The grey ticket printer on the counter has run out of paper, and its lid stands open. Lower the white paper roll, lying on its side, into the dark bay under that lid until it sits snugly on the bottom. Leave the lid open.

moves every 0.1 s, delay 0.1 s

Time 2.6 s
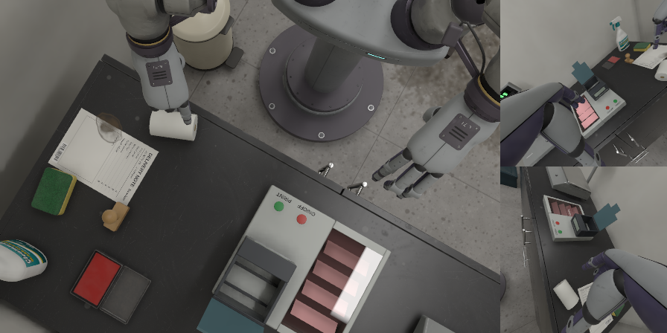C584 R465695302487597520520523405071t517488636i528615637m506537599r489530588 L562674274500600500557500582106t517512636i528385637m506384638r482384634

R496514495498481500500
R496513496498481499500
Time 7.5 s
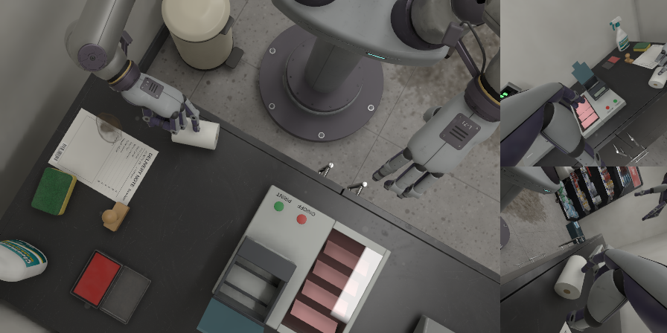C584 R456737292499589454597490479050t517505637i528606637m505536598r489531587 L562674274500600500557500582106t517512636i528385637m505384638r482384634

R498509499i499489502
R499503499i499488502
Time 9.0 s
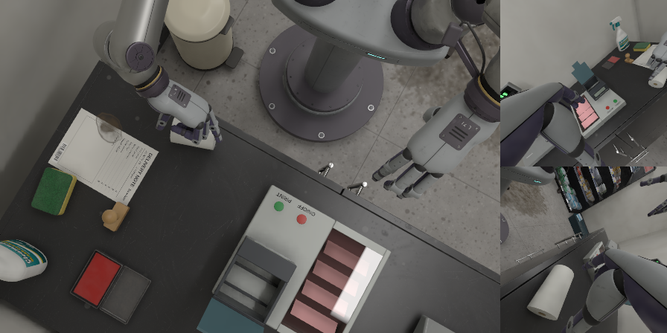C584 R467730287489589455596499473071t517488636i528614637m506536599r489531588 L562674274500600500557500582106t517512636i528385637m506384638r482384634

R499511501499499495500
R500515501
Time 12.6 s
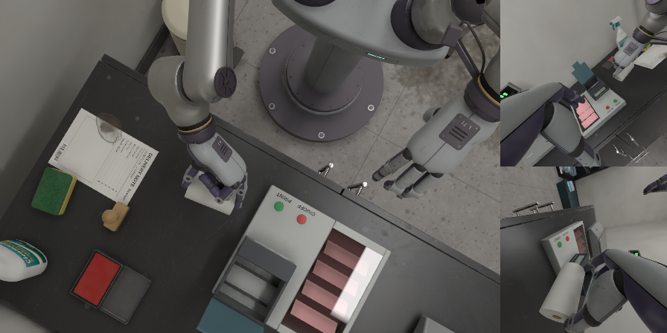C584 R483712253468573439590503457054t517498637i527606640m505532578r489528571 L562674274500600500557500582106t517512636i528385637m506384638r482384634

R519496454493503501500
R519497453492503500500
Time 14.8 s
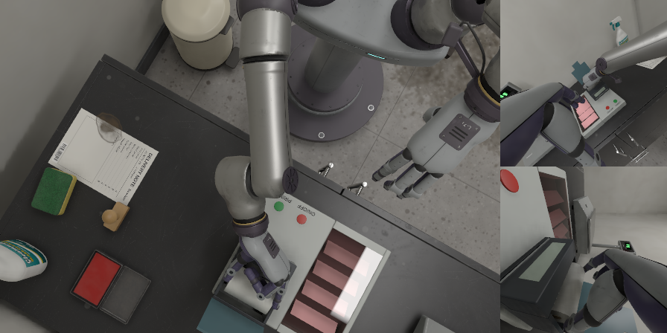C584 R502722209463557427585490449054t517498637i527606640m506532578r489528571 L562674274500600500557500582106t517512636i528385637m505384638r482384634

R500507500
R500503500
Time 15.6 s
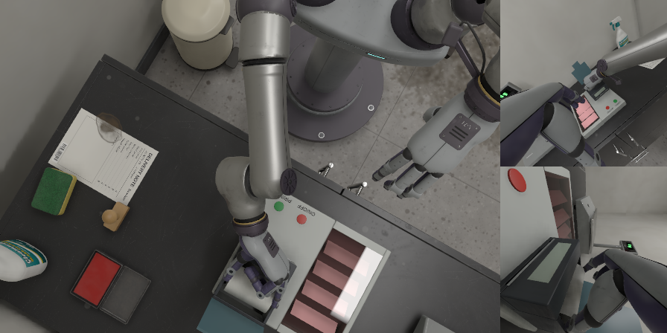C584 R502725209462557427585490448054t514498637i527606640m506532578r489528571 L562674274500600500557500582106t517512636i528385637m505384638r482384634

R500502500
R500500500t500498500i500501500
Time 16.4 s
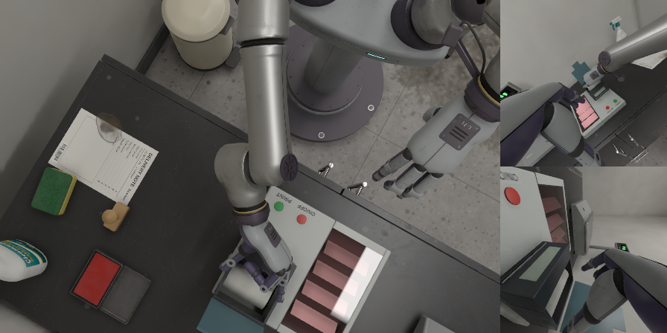C584 R503718213463555425586489450067t515489636i528612638m505533587r489529579 L562674274500600500557500582106t517512636i528385637m506384638r482384634

R505479538502497500500i500501500m500502508r500501505
R505485541503497500500i500501500m500501506r500501503
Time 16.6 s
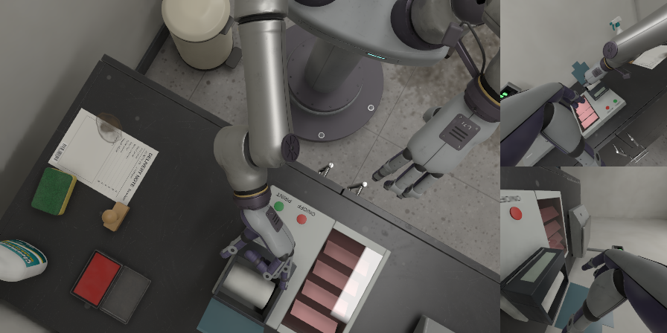C584 R504711222464556425587490451070t516488635i528613638m505536594r489530586 L562674274499600500557500582106t517512636i528385637m506384638r482384634

R505490542504497500500
R506492541504498500500
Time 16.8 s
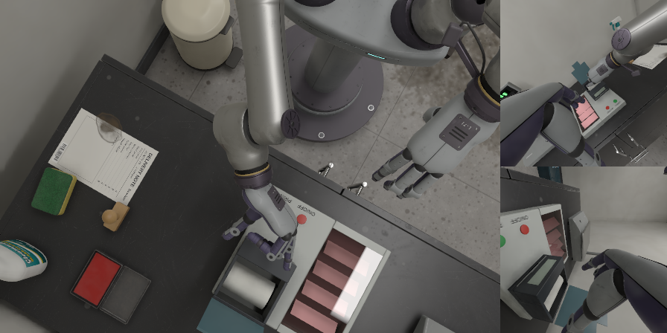C584 R505708231466557425588491453070t517488635i528614638m505536597r489531587 L562674274499600500557500582106t517512636i528385637m505384638r482384634

R504495537504498500500r500500501
R503498528503498500500
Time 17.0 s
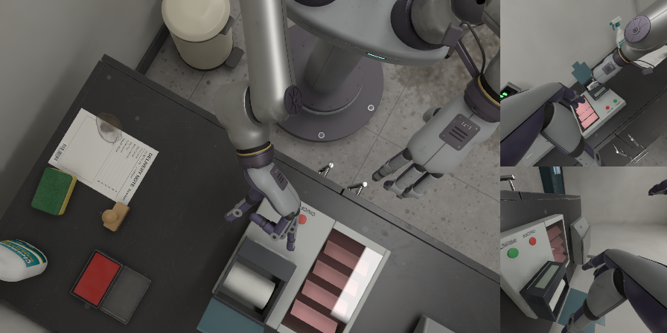C584 R506706240467559426589492454070t517488635i528614638m505536598r489531588 L562674274499600500557500582106t517512636i528385637m506384638r482384634

R501500515
hold
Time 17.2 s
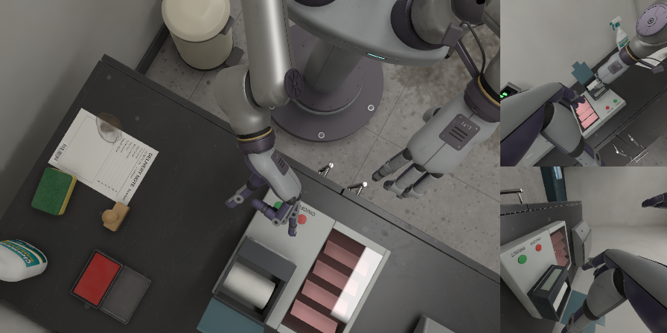C584 R506706246468560427589493456070t517488635i528614638m505536598r489531588 L562674274499600500557500582106t517512636i528385637m505384638r482384634

hold
hold
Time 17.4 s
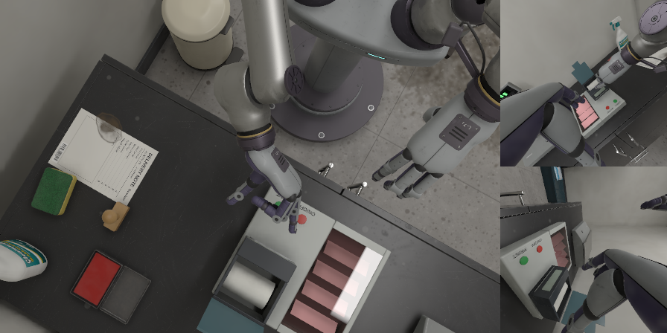C584 R506706246468560427589493456070t517488635i528614638m506536598r489531588 L562674274500600500557500582106t517512636i528385637m506384638r482384634

hold
hold
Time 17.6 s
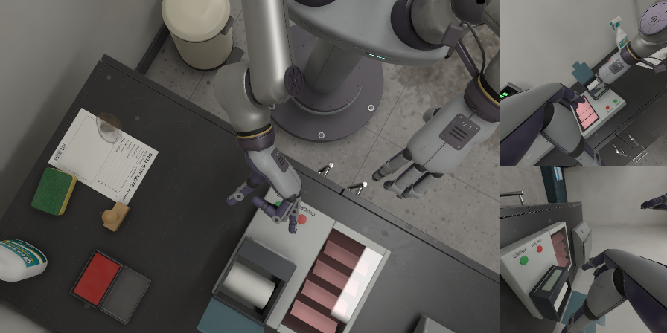C584 R506706246468560427589493456070t517488635i528614638m506536598r489531588 L562674274500600500557500582106t517512636i528385637m506384638r482384634

hold
hold
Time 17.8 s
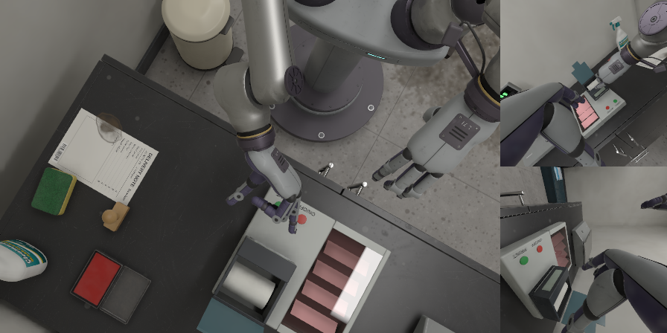C584 R506706246468560427589493456070t517488635i528614638m505536598r489531588 L562674274500600500557500582106t517512636i528385637m505384638r482384634

hold
hold
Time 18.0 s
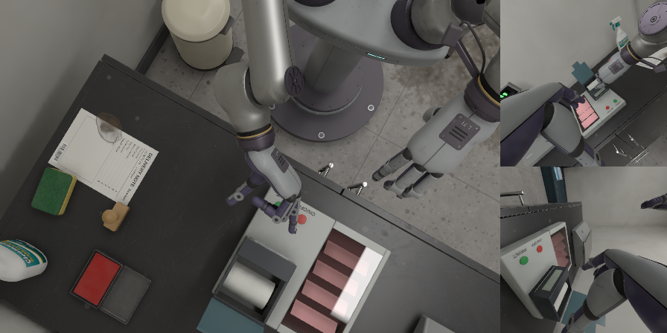C584 R506706246468560427589493456070t517488635i528614638m505536598r489531588 L562674274500600500557500582106t517512636i528385637m506384638r482384634

hold
hold
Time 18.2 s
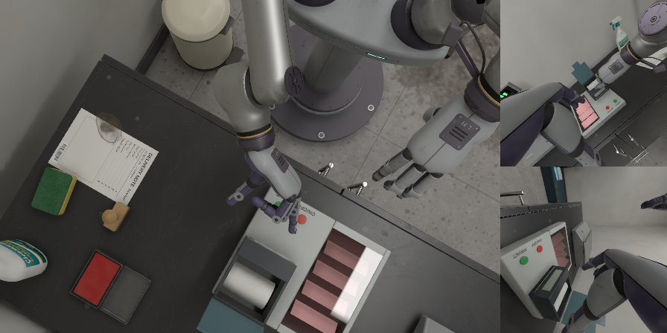C584 R506706246468560427589493456070t517488635i528614638m505536598r489531588 L562674274500600500557500582106t517512636i528385637m506384638r482384634

done
